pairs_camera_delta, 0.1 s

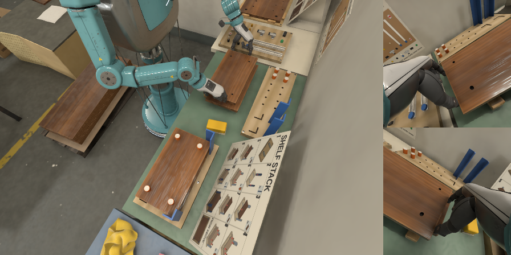R 111 -140 887, 17 25 95, 88 40 -26, 49, tips 13 3 124, 14 91 126, 6 43 74. L 254 -386 1001, -4 62 78, -89 -38 25, 48, tips 10 -4 124, 12 -91 125, 6 -44 73. Base. Camera 808, -6 -45 -89

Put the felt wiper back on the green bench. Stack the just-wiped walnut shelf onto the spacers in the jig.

R: position x=+3 y=-8 z=+0 rotation rx=+0.7 ry=+0.4 rz=-0.7 grip=+1 thumb thumb_x=+3 thumb_y=+0 thumb_z=+0 index index_x=+1 index_y=+1 index_z=+0 middle middle_x=+0 middle_y=+0 middle_z=+0 | L: position x=-5 y=+5 z=-5 rotation rx=-0.9 ry=+0.2 rz=+0.7 grip=+1 thumb thumb_x=+6 thumb_y=+0 thumb_z=+0 index index_x=+4 index_y=+0 index_z=+1 middle middle_x=+0 middle_y=+0 middle_z=+0 | base forward=+0 left=+0 turn_left=+0.0
